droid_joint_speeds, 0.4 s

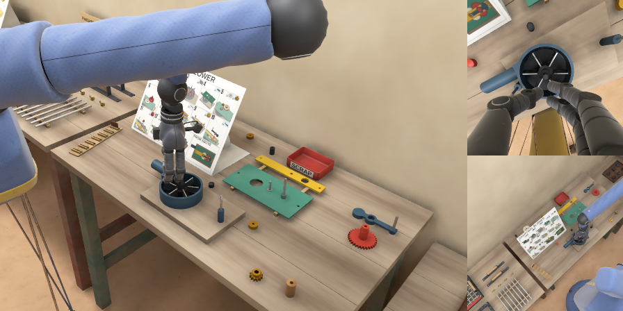R joints 106 40 -123 134 -65 -4 -68, 509 -184 106, -5 1 -100, -38 -93 1, 6, tips 0 -15 177, 15 14 178, -15 14 178. Torso joints 758. Base. Camera -59 -1086 889, 55 62 -56, 76 -65 4

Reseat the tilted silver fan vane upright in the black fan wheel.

[-0.05, 0.11, 0.05, -0.07, 0.09, 0.11, 0.50, 0.96, 0.000, 0.000, 0.000, 0.000, 0.000, 0.000, 0.000, 0.000, 0.000, 0.004, 0.000, 0.000, 0.000]
